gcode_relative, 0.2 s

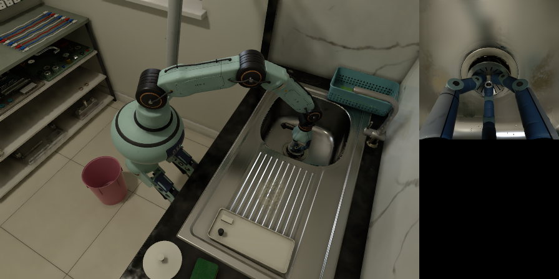R 526 290 667, 0 0 -100, 50 87 0, 8, tips 0 -14 146, 11 6 146, -9 4 146. Base. Camera 548 -624 1714, -31 56 -77, 88 47 -1

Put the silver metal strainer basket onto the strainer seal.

G91 G1 X0.0 Y-0.2 Z-3.7 A0.0 B0.0 C0.0 S0.0
